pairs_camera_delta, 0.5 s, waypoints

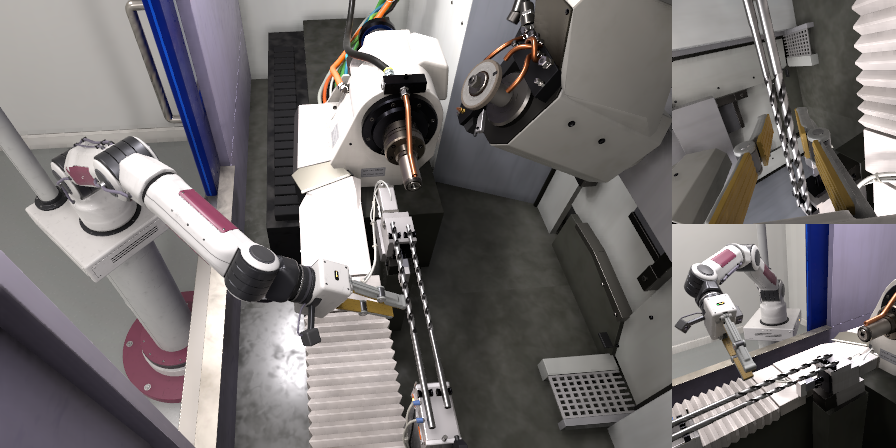R 101 152 886, 84 27 46, -53 55 65, 28. Camera 933, 0 -61 -79

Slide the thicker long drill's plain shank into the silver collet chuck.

position x=+34 y=+12 z=+22
